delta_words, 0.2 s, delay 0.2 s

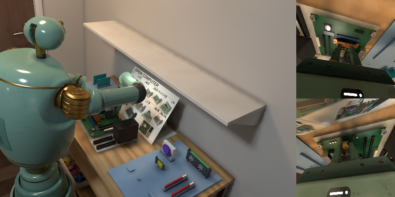R -94 902 1272, -25 96 -15, 54 0 -84, 24. L -228 862 1187, 25 96 15, -54 1 84, 27. Base. Camera 964, 6 53 85, 99 -11 0

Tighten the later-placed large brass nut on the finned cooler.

R right 2 away 2 tipaway 0 B500500500
